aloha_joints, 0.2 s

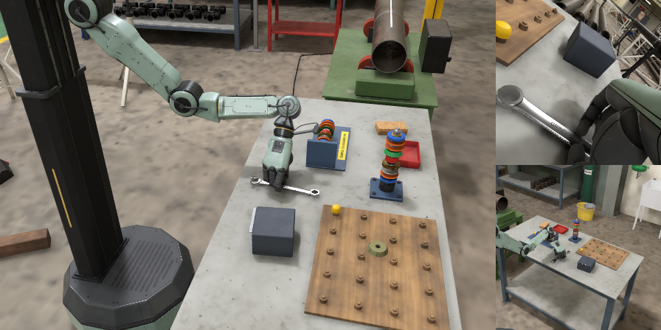R joints -3 39 57 -40 -102 97, 706 -99 -8, 0 -5 -100, -16 -99 5, 5, tips 22 38 128, 25 71 131, 8 53 81, -13 49 72. Torso joints 671. Base. Camera 901 -1280 894, -21 80 -56, 97 24 -2
[-0.059, 0.674, 0.987, -0.691, -1.772, 1.693, 0.04, 0.022, 0.038, 0.128, 0.025, 0.071, 0.131, 0.008, 0.053, 0.081, -0.013, 0.049, 0.072, 0.671, 0.000, 0.000, 0.000]

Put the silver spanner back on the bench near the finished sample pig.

[-0.059, 0.676, 1.031, -0.698, -1.807, 1.664, 0.00, 0.022, 0.042, 0.127, 0.025, 0.068, 0.129, 0.008, 0.053, 0.082, -0.013, 0.049, 0.072, 0.672, 0.000, 0.000, 0.000]
